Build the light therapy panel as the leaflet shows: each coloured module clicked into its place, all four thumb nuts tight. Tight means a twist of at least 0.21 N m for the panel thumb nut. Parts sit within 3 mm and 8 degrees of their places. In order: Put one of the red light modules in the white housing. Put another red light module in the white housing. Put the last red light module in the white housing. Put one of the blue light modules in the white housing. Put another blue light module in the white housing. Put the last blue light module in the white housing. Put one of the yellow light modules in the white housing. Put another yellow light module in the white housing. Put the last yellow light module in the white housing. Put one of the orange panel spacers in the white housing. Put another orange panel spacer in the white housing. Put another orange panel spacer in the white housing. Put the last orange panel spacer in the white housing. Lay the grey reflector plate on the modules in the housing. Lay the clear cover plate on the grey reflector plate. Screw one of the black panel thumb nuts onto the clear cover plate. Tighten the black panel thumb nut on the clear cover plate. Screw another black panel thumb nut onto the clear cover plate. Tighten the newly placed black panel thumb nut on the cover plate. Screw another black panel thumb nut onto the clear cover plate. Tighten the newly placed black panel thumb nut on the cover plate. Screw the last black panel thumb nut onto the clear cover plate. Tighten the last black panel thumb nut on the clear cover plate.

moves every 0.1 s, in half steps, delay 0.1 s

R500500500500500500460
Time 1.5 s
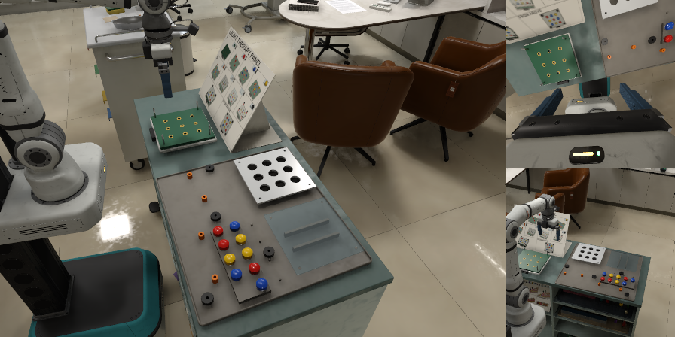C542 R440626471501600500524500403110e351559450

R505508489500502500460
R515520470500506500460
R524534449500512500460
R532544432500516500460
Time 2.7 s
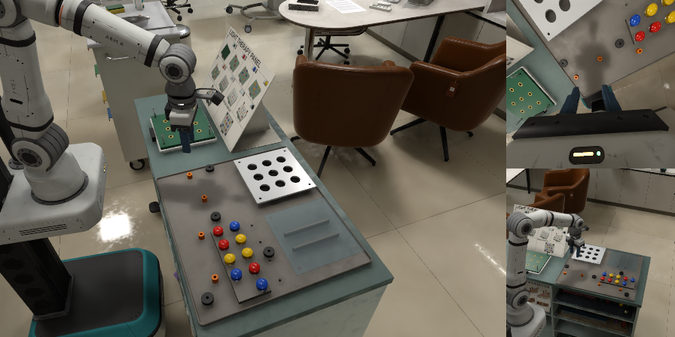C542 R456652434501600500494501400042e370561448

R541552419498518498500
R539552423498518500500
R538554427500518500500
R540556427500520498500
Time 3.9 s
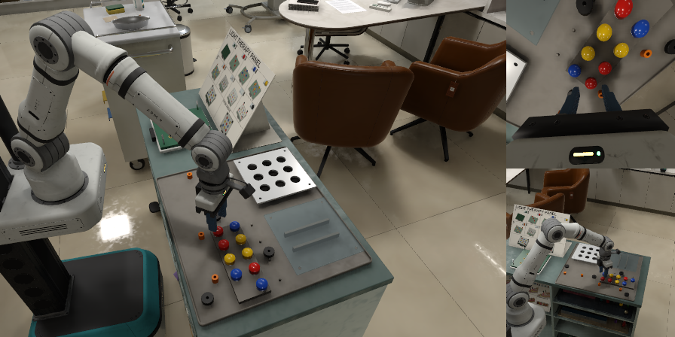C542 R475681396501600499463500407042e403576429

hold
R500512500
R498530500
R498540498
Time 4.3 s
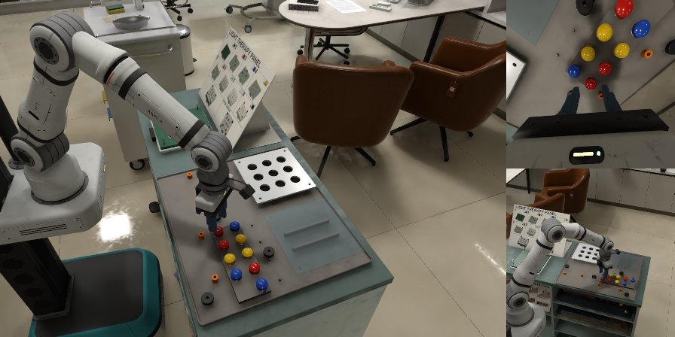C542 R475684396501600499463499407042e404577429

R500538496
R500530498
R502520500
R500510500
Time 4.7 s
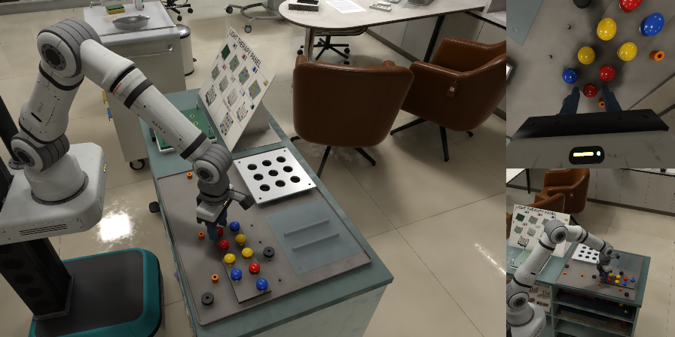C542 R475690395501600499463500407042e406579428

hold
hold
R500498500500500500460
R500498500500500500460
R500500500500500500460
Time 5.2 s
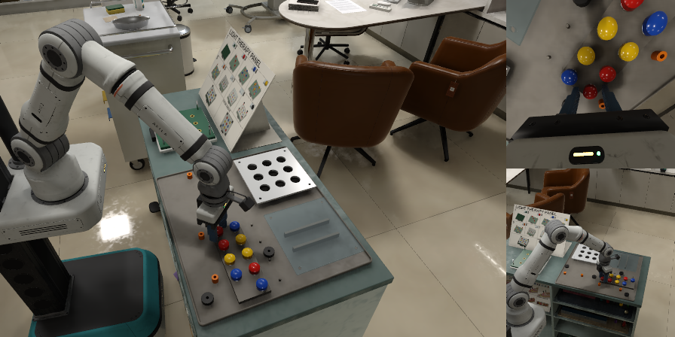C542 R475691395501600499463499407042e407579427

R500500500500500500460
hold
hold
R500494500
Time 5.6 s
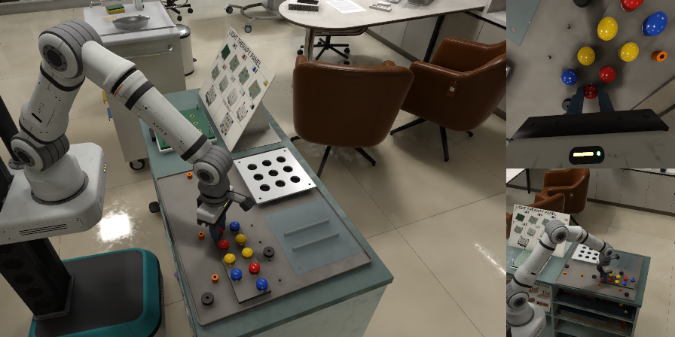C542 R475691395501600499463499407025e407579427

R502472500
R502444504
R497418512
R490410531
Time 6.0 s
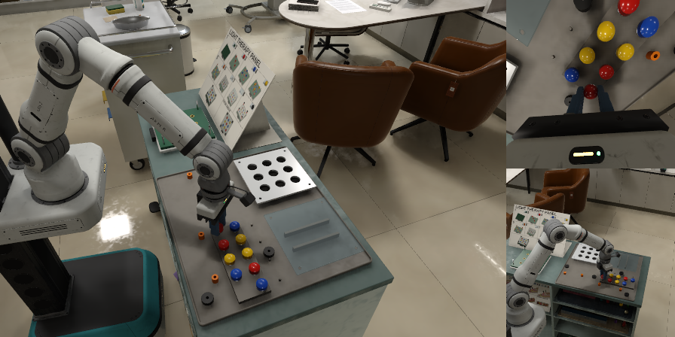C542 R475685396501600499463500407025e404577429

R480436565
R473470594
R472492606
R474498606
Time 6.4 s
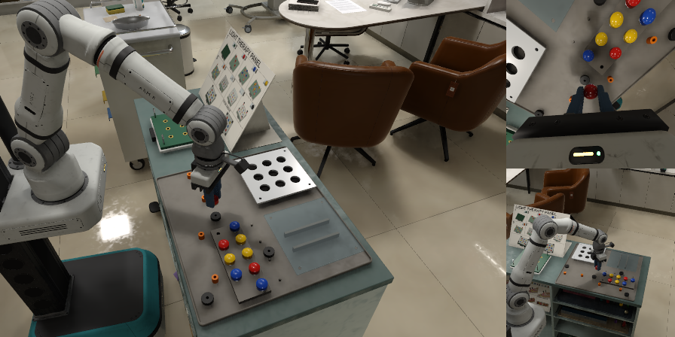C542 R471671409501600499463499407025e395570437

R472498604
R472496604
R470498604
R470502606
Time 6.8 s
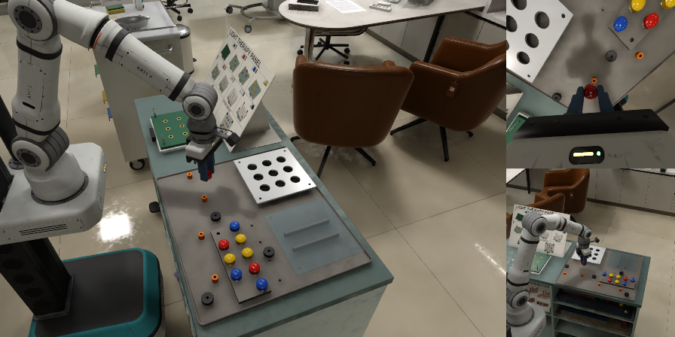C542 R465670431501600498463499407025e388566445

R473506608
R477506608502502500500
R476502606
R474498604
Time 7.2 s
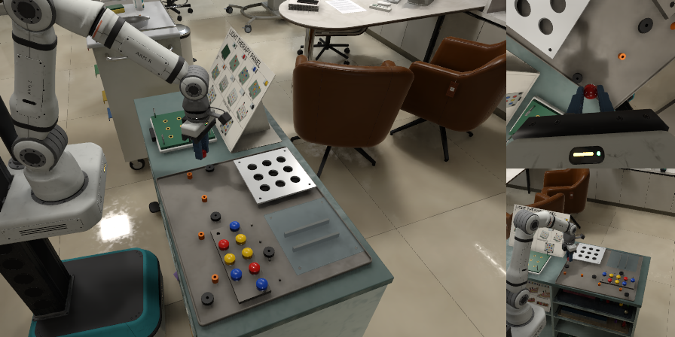C542 R459671455501600498463499407025e383564452

R472498602
R470500602
R472500606
R477500608
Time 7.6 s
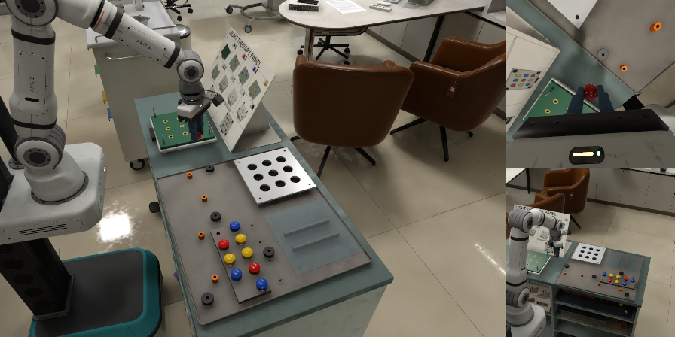C542 R453671477501600499462499407025e380564458

R477500611
R477500611
R475500608
R474500606
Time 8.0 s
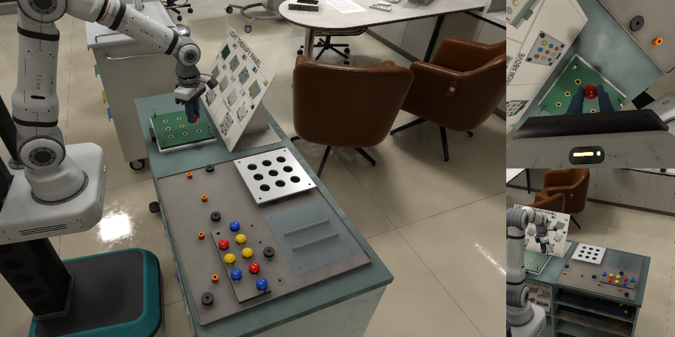C542 R447671504501600499462499407025e380565468

R474500606
R478504601
R485516576502502502500
R491526545
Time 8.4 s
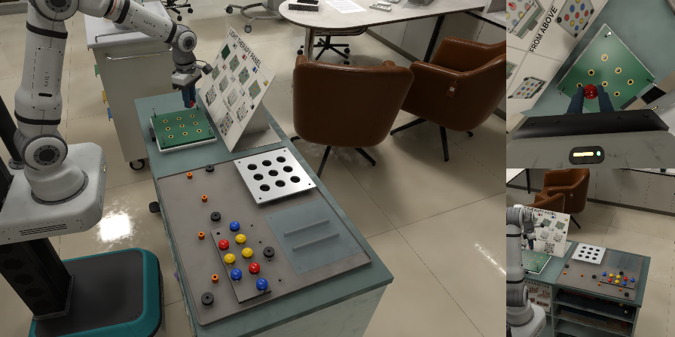C542 R441672526501600499462499407025e383568477

R496518519
R499504506
hold
R500500500
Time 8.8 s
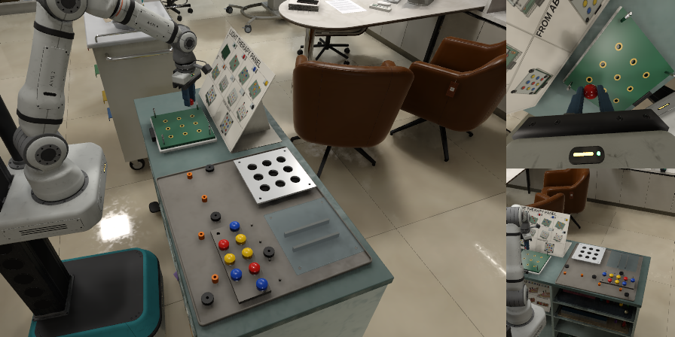C542 R440675530501600500461500408025e384569479

R500506500
R502522502
R506538503
R506540501
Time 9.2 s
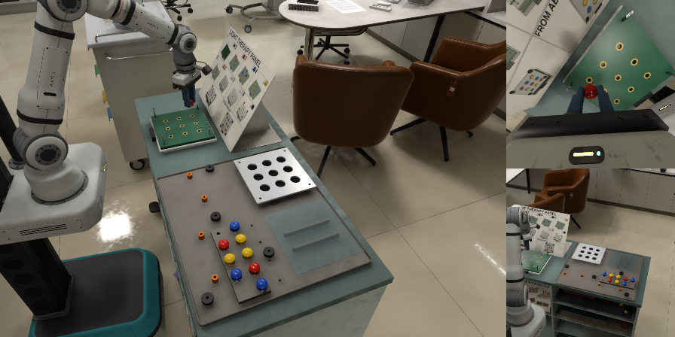C542 R441677530501600500461500408025e385570480

R502530500
R500522500
R500520502
R500518502
